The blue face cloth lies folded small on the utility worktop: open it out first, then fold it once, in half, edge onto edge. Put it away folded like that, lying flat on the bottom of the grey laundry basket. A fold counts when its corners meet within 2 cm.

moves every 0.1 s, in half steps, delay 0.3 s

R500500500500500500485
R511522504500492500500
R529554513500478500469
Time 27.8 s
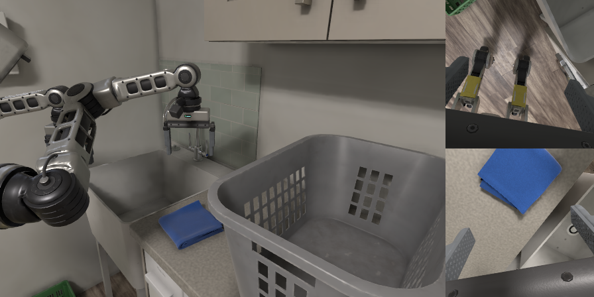C521 R476575430500600500400500502110e407538431 L375594454500600500600500499110e306553439

R542576519500468500500
R546582520500464500485
R544580518500466500500
R544580518500466500485
R544582518500466498500
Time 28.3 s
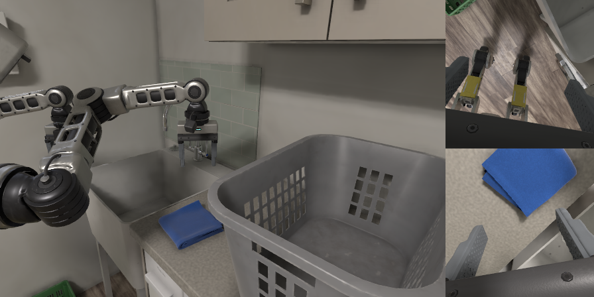C521 R484589433500600500402500481064e413543434 L375594454500600500600500499110e306553439

R544582518502466498485e540528509
R542578519502466500500
R540576517500466500500
R533574514500474500500
R525570512
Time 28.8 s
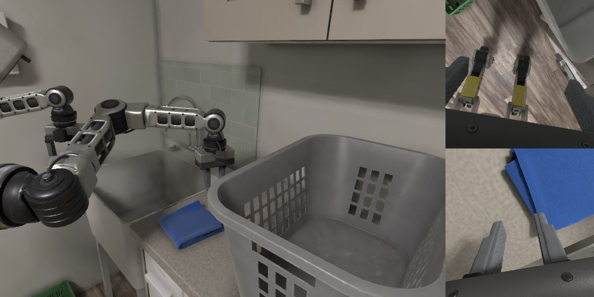C521 R496611438500600500413500451034e424551437 L375594454500600500600500499110e306553439

R516566509502498498500
R512564508
R507546505
R502520502
hold
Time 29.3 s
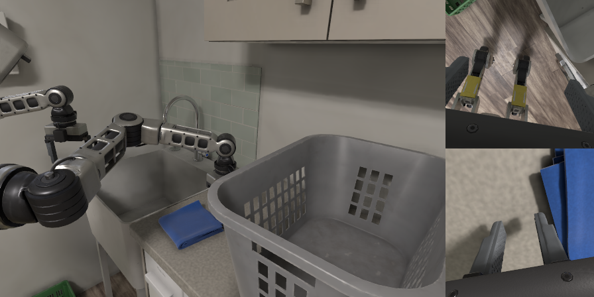C521 R502630441500600500419500441034e431561438 L375594454500600500600500499110e306553439

hold
hold
R502502502
R502506502
R500510500
R500512500
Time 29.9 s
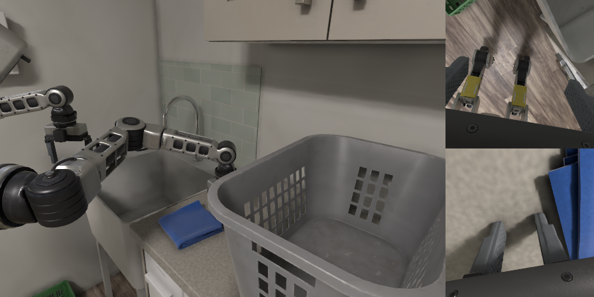C521 R502633441500600500419500441034e432563438 L375594454500600500600500499110e306553439

R500512500
R500500500
hold
hold
hold
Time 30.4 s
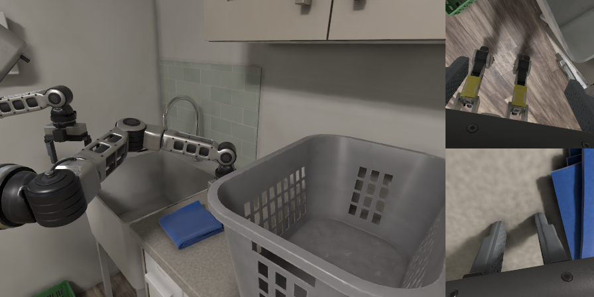C521 R503634441500600500419500441034e432564438 L375594454500600500600500499110e306553439

hold
hold
R493466495
R484434489
R462426472
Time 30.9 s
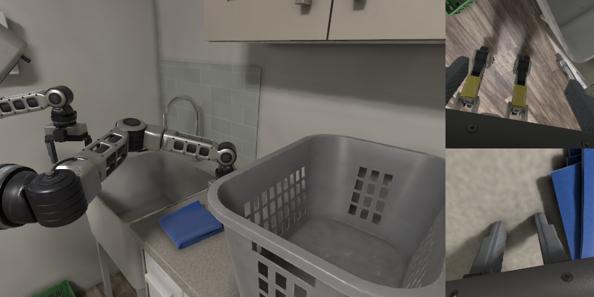C521 R503634441500600500419500441034e432563438 L375594454500600500600500499110e306553439

R446442459
R453466466
R472488481
R488500490498498502500
hold
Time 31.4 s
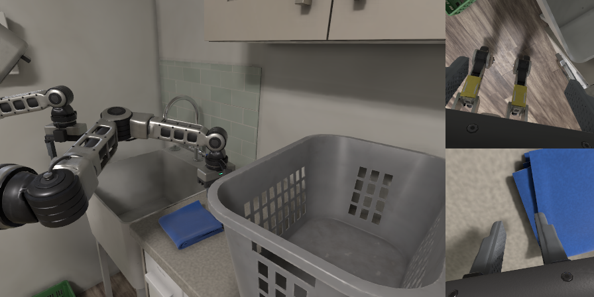C521 R493619435501600501419501441034e421554438 L375594454500600500600500499110e306553439

hold
hold
R502512498489502508500
R501524496479502518500
R503528493475502521500
R501526494477502520500
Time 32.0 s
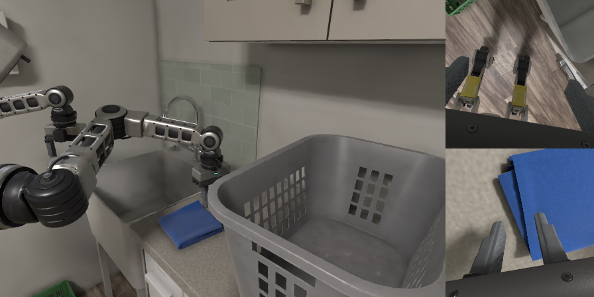C521 R491619433499600499419499441034e421555438 L375594454500600500600500499110e306553439

R499526496483502515500
R502528498488502510500
R500530500
R500528500498500500490
R495516497
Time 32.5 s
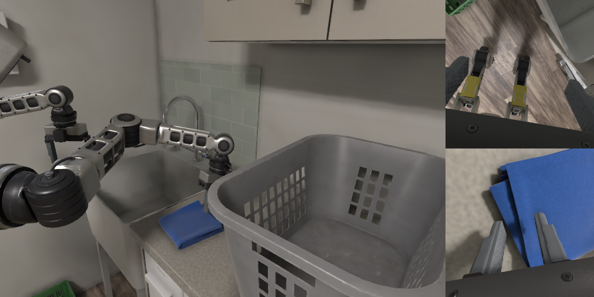C521 R492626432483596480421474445034e431562438 L375594454500600500600500499110e306553439

R491504494500500500490
R491496494502500500490
R491496494500500500490
R491496494500500500493
R490498492500500500494
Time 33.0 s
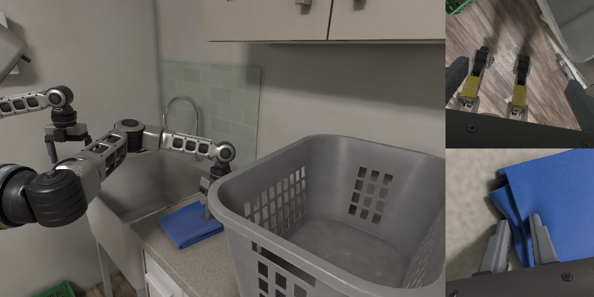C521 R491630431481596478421472446014e430564439 L375594454500600500600500499110e306553439

R493498495
hold
hold
hold
R516504511506496491500
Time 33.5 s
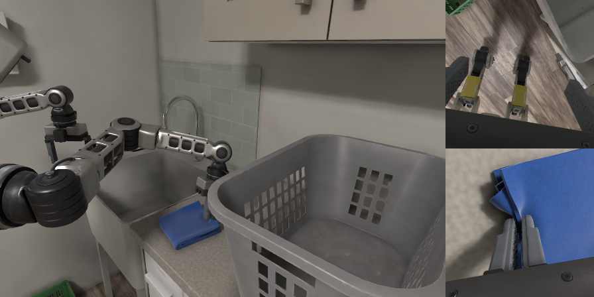C521 R488629429482596479421473446007e428563439 L375594454500600500600500499110e306553439

R533508522515494483500
R545506532516492485500
R554502537512490490500
R558502540511488494500
R556502540511488494500
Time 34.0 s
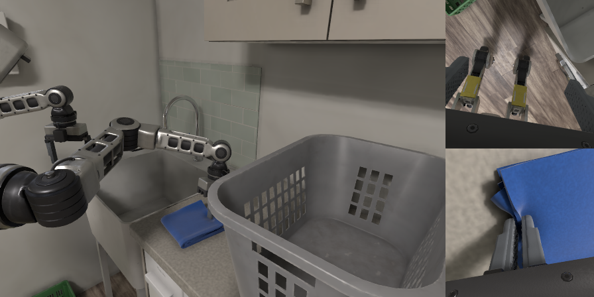C521 R494630434490598486421484441007e429563439 L375594454500600500600500499110e306553439

R556502540511490494500
R556502540511490494500
R556502540513488494500
R549496536511488494500
R523470514
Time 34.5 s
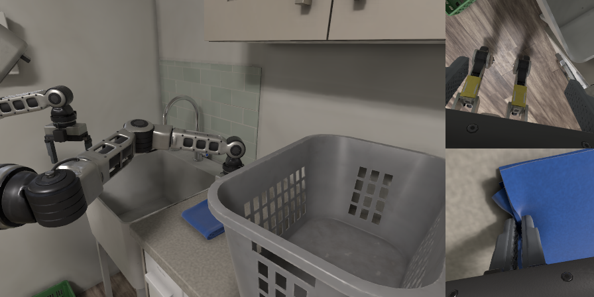C521 R509630445497600494427494432007e441564436 L375594454500600500600500499110e306553439

R494442491502498500500
R473426473
R467432465498500500500
R478460478
R490486492498500502500
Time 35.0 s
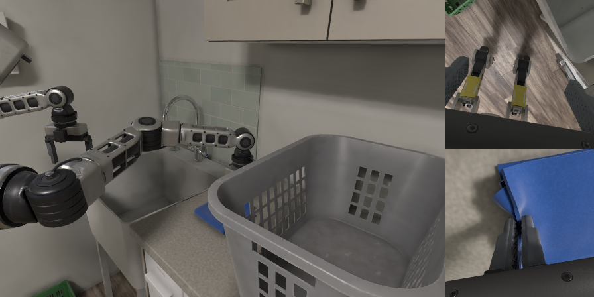C521 R513620446499600499431499428007e443559435 L375594454500600500600500499110e306553439

hold
hold
hold
hold
hold
hold
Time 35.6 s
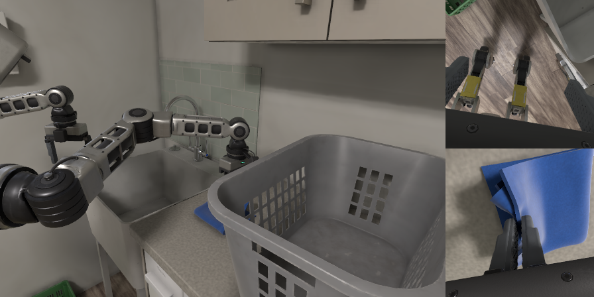C521 R510614443498600498431497428007e440555435 L375594454500600500600500499110e306553439

R515528514489500504500
R525554526479500510500
R525564524483500509500
R517556515494502503508
R510534512
R510516512500500500517
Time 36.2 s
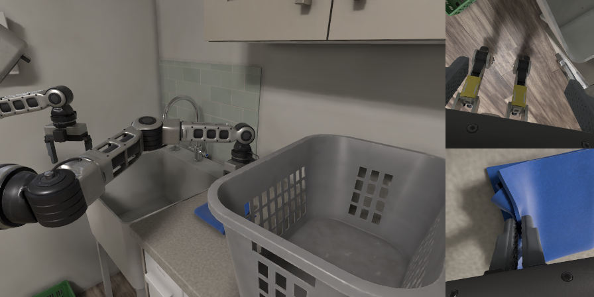C521 R514624447493599488431486429007e449564433 L375594454500600500600500499110e306553439

R512504512
R512494510500500500506
R508470509
R505450507
R503462504
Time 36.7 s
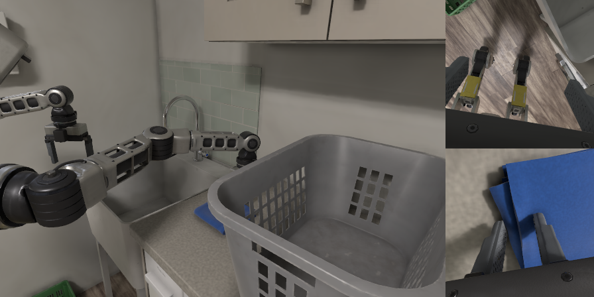C521 R517628450493599487431486429038e454567431 L375594454500600500600500499110e306553439

hold
R500500500
hold
R498500498498500502509
R495508497493500507500
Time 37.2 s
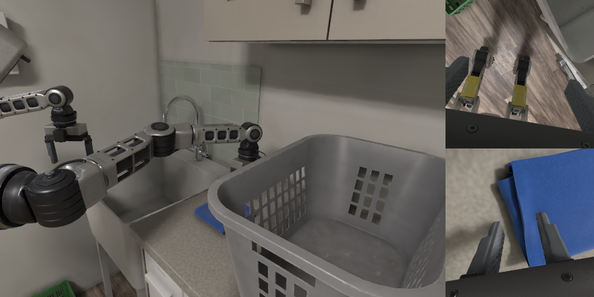C521 R518621451493599487431486429038e455564430 L375594454500600500600500499110e306553439

R495516493486500515511
R492522491483500517500
R492522491483502517500
R495526495
R499528496496500503500
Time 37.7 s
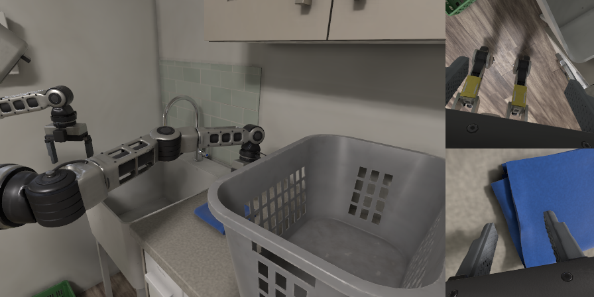C521 R517624450484596479432474431054e462568426 L375594454500600500600500499110e306553439

R498522500
R498512498
R495504495
R490498492
R492492491
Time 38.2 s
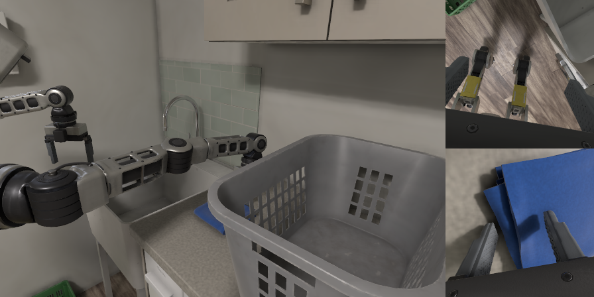C521 R516630449480594474433467433054e467573423 L375594454500600500600500499110e306553439

R495490493
R497492494502500500500
R496492499504500497500
R498496500505500495500
R500502500505500495483
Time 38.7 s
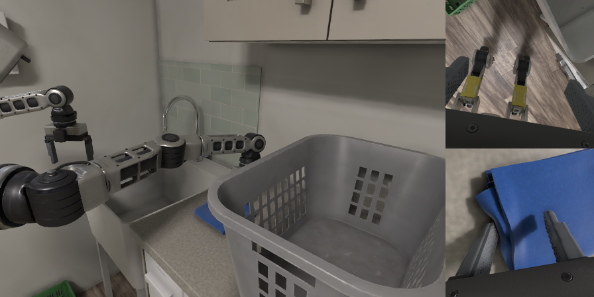C521 R514628447480595475433468433054e461571427 L375594454500600500600500499110e306553439

R502506500507500493500
R500506500508498490485
R498504500510498490500
R500502500509500492500
R500502500505500495500
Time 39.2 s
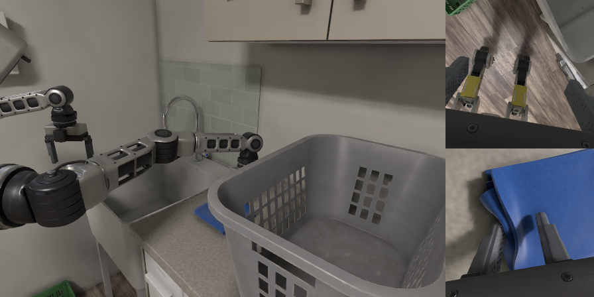C521 R514628447486597481432477431022e455569431 L375594454500600500600500499110e306553439

hold
hold
R500500498500500500490
R500500498500500500490
R500500500500500500493
